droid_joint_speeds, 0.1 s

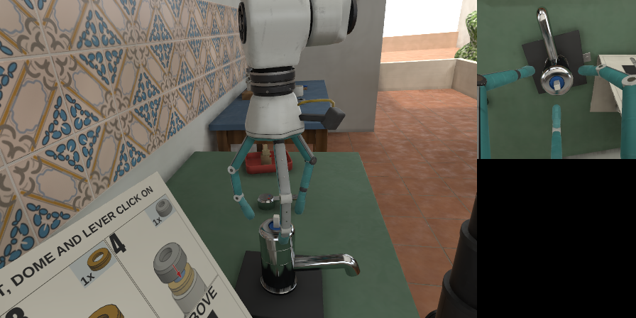R joints 80 21 -101 108 76 -79 64, 494 33 145, 0 0 -100, 91 42 0, 80, tips 0 -46 199, 40 23 200, -40 23 199. Torso joints 489. Base. Camera 596 433 426, -11 -92 -39, -98 15 -8

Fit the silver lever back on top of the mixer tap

[0.12, 0.34, 0.07, 0.33, 0.09, -0.05, -0.13, 0.55, 0.000, 0.000, 0.000, 0.000, 0.000, 0.000, 0.000, 0.000, 0.000, 0.000, 0.000, 0.000, 0.00]
